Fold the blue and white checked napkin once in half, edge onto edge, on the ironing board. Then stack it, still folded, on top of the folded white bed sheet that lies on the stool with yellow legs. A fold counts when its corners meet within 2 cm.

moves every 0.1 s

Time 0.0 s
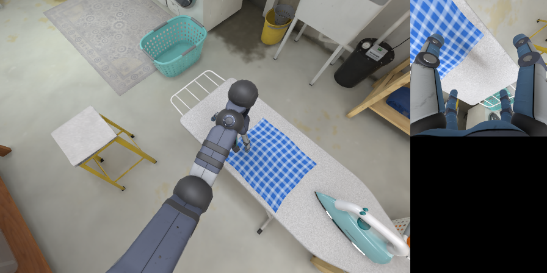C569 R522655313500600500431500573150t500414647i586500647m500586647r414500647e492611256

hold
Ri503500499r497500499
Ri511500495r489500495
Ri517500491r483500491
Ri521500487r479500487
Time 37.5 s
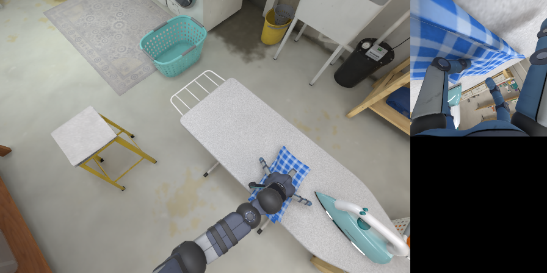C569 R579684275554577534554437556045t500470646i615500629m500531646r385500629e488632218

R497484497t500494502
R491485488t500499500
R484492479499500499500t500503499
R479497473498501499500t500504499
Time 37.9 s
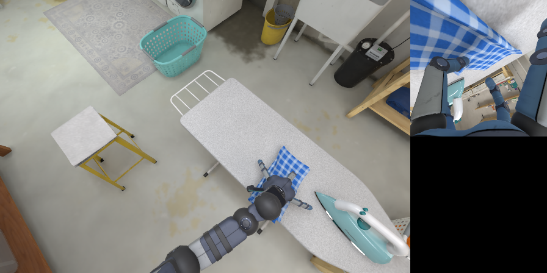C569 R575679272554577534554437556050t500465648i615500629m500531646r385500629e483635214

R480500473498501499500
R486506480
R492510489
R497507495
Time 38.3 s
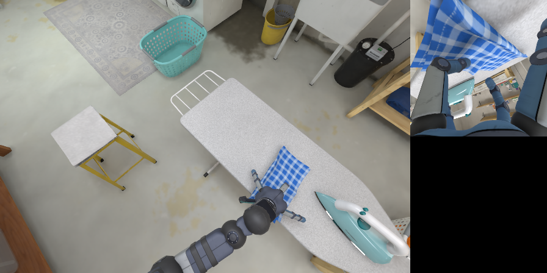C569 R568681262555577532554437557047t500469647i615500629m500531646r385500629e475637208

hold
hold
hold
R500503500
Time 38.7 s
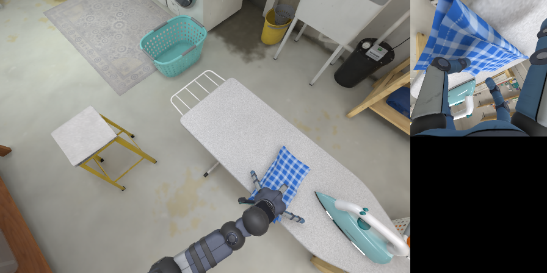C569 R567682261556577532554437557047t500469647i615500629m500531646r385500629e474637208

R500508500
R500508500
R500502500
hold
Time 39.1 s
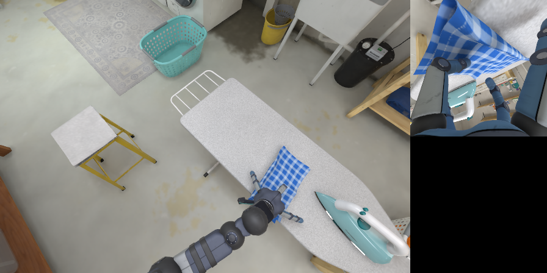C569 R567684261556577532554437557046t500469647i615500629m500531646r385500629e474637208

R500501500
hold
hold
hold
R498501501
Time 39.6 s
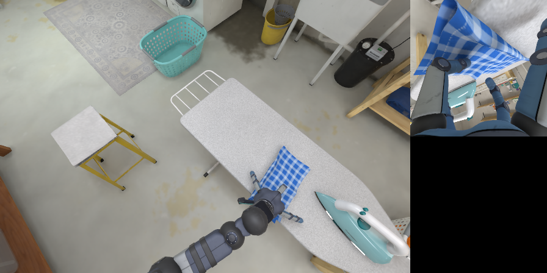C569 R567684261555577532554438557046t500469647i615500629m500531646r385500629e474637208

R493502502
R490502502501500500500t500499500
R490502502
R492502502501499501500t500497500
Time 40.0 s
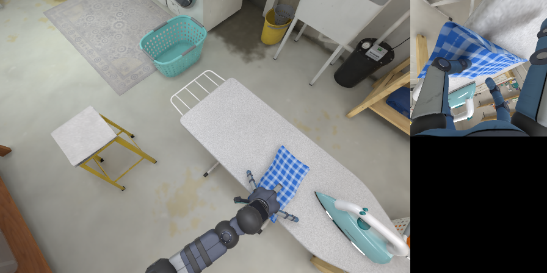C569 R564684262555576533554437556044t500471646i615500629m500531646r385500629e472637207

hold
R499501500500500500500t500496501
Rt500495502
hold
hold
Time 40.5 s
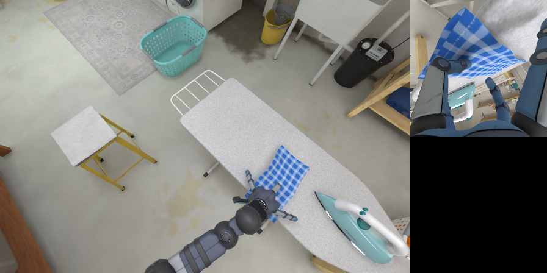C569 R563684262555577533553437556044t500471646i615500629m500531646r385500629e471637207

Rt500494502
R499496500
R499486499501500499500
R494484490503500496500t500501500i499500500m500497499r501500501
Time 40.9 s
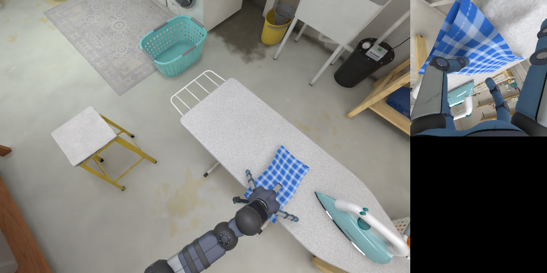C569 R563680262556575534552435556050t500466647i615500629m500531646r385500629e471637206

R483491476505500494500t500508498i496500503m500492498r504500503
R474499466507499493500t500505499i501500500m500498500r501500500
R472501463509498493500t500504499i501500500m500496499r499500500
R477509468511498495500t500508498i497500502m500490497r503500503
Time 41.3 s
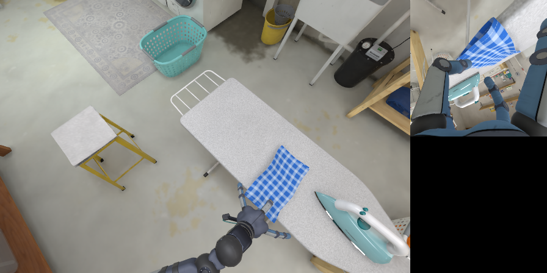C569 R552680247562565543545425549038t500472646i615500629m500526645r387500630e453637199

R485525479512497498500t500499500i501500500m500501500r498500499
R493532489511496499500t500503499i499500501m500496499r501500501
R498529494508496500500t500497502i503500498m500505503r498500498
R500519497505498501500t500499501
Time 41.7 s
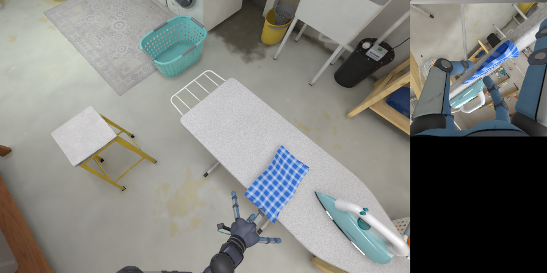C569 R549692243560558555542418539034t500474646i614500629m500524646r387500630e451637203

R500508499m500504502
hold
hold
R506498506t500498500m500502500
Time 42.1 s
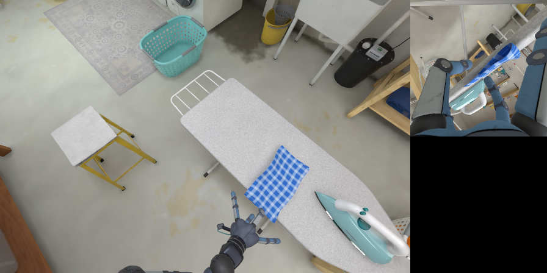C569 R549693243560557556542418539038t500473646i615500629m500527647r386500629e452637203

R513496512
R516496515t500497500m500503500
R514497514t500502500m500497500
R509496509t500506500m500494500
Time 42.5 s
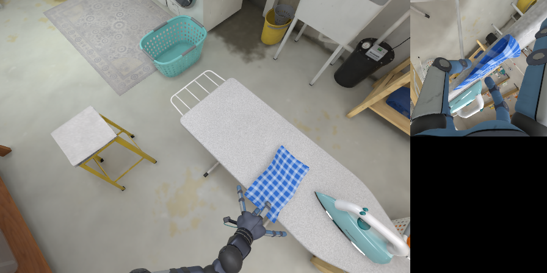C569 R555691249560557556542418539042t500471646i615500629m500529647r386500629e457638201

R504494504t500509500m500493500
R501493500t500510500m500492500
R500492499t500511500m500490500
R499495499t500510500m500489499
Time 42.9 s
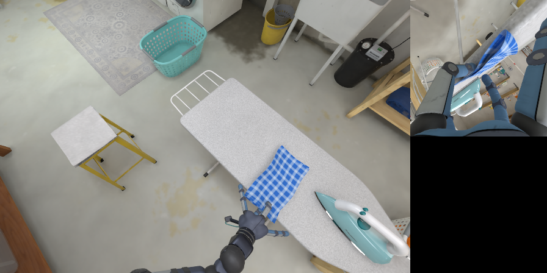C569 R556688250560557556542418539017t500485647i615500629m500518647r386500629e457638201

Rt500505500m500494499
Rt500501500
Rt500506497i499500501m500491496r502500502
Rt500502500i500500499m500499500r499500500
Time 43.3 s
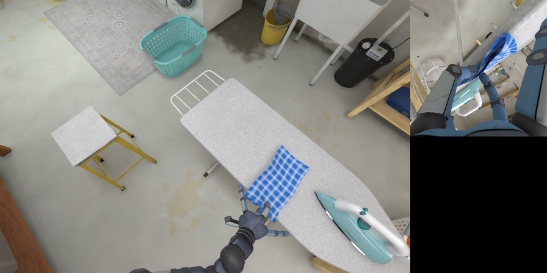C569 R556688250560557556542418539003t500491645i614500629m500510645r386500630e457638201

Rt500504501m500497501
Rt500502501i501500499m500499502
Rt500504500m500497501
Rt500505500m500495500
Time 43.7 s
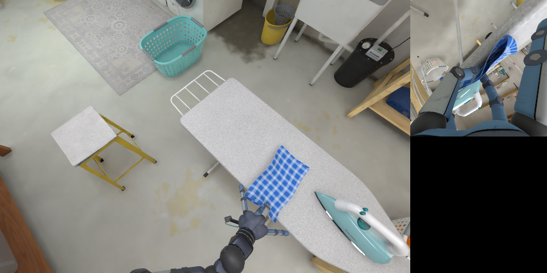C569 R556688250560557556542418539001t500493647i613500631m500510647r386500630e457638201

Rt500505500m500494500
Rt500507499m500493499
Rt500507496m500489496r499500499
Rt500521487i499500501m500472481r501500501
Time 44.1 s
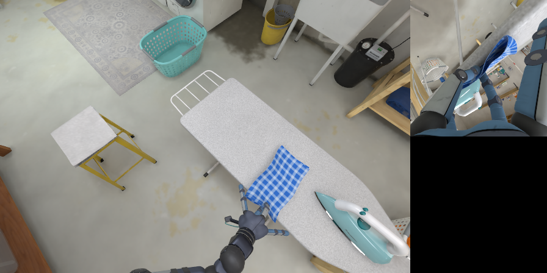C569 R556688250560557556542418539000t500493649i613500631m500509649r387500630e457638201

Rt500532476i496500503m500458464r504500503
Rt500537470i493500505m500453455r507500506
Rt500537471i493500505r507500505
Ri493500505m499454456r506500505
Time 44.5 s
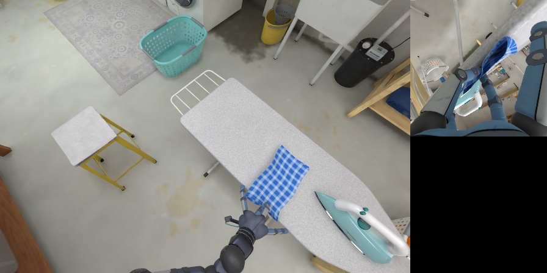C569 R556688249560558555542418539000t500495648i607500636m500509649r393500635e457638201

Ri493500504r507500505
Ri493500504r507500504
Ri493500504r504500503
R498501501500499500500i493500504r504500502
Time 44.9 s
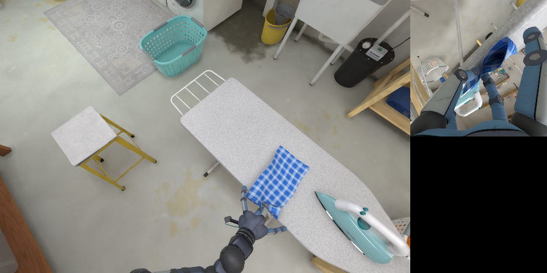C569 R556688249560558556542418539000t500495648i598500640m506507647r400500641e457638201

Ri493500503m494455458r504500502
Ri493500503r502500501
Rr503500502
Rr503500502
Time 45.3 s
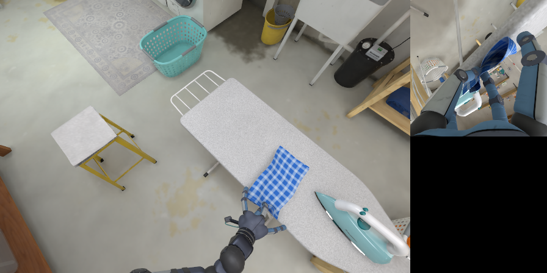C569 R556688249560557556542418539000t500495648i590500644m506506647r404500643e457638201

Ri499500501r502500501
hold
hold
Rr501500500
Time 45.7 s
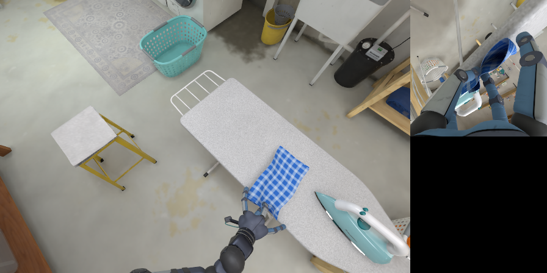C569 R556688249560557556542418539000t500496648i590500645m506506647r405500643e457638201

hold
Rr502500501
Rr503500501
hold
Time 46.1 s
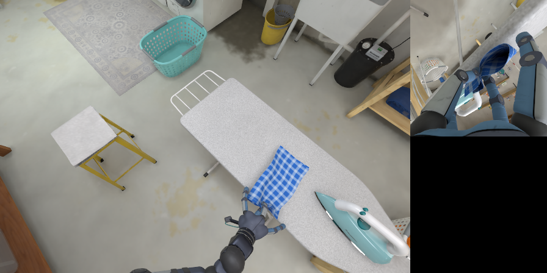C569 R556688249560557556542418539000t500499646i590500645m511503645r409500645e457638201

hold
Rt500522480m485466467r501500500
Rt500507493m484485487
Rt500501500m488496499
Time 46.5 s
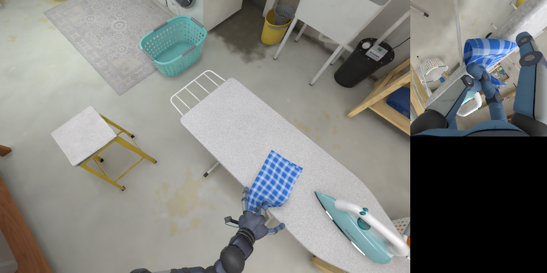C569 R556688249560557556542418539000t500522629i590500645m513476624r410500645e457638201

Rm488495498
Rm487493494
Rt500502499m487491492
hold
Rt500502500
Rt500502499m489491491
Rt500494504i507500497m489499498r494500497
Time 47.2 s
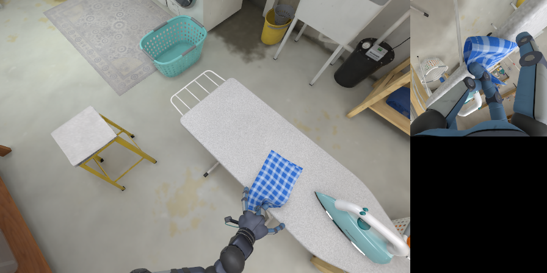C569 R556688249560557556542418539000t500524629i590500645m513478628r410500645e457638201

Rt500475514i516500491m489518511r483500491
Rt500464517i515500491m489535518r480500488
Rt500467516i513500491m489535518r484500489
Rt500478508i512500491m491529513r489500491
